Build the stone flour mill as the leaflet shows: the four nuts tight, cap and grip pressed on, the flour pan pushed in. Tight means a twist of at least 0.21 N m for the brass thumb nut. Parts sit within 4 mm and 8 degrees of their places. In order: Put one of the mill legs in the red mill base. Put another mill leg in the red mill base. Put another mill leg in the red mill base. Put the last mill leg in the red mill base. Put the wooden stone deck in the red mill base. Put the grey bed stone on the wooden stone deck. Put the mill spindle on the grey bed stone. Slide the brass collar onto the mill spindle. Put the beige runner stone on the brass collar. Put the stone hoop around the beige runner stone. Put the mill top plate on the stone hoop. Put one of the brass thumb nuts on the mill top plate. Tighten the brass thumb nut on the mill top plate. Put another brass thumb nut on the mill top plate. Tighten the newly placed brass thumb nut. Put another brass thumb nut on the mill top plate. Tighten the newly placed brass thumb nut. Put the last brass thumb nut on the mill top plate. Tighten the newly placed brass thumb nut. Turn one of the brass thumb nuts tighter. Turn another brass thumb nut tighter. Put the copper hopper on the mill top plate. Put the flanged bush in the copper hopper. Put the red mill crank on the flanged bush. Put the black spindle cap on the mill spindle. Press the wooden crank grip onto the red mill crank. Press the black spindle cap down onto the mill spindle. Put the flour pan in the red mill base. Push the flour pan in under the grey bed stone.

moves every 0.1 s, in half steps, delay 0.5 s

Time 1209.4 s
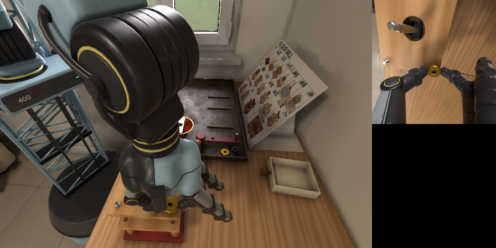C540 R485580289501600500600499502025t500475676i530602674m500523678r470602674e406446343

R500500500500558500500
R501498502500558500500
R500498500498558501500
R500500500500558500500
R500500500500558500500
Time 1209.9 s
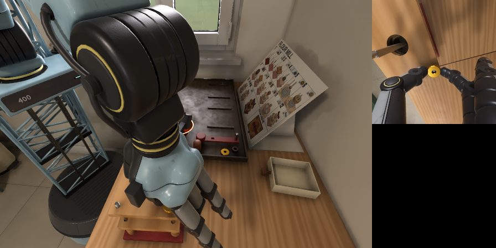C540 R485580289501600500588499452025t500475676i530602674m500523678r470602674e409446348

R500500500500558500500
R502500499500558500500
R500498500500558500500
R500498500500558500500
R500500500500558500500
